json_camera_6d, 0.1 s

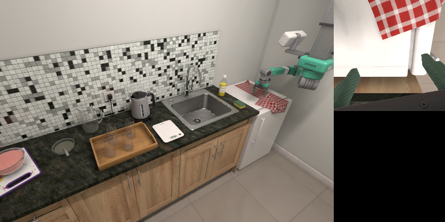R 882 -162 1741, 1 83 56, 68 41 -61, 100. Base. Camera 1837, -1 -82 -57
{"arm": {"position": [0.882, -0.162, 1.741], "rotation": [0.735, -0.387, 0.556, 0.678, 0.411, -0.610], "gripper": 0.100}, "base": [0.000, 0.000, 0.000]}

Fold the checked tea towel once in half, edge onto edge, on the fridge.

{"arm": {"position": [0.884, -0.159, 1.747], "rotation": [0.732, -0.389, 0.560, 0.682, 0.409, -0.607], "gripper": 0.100}, "base": [0.000, 0.000, 0.000]}
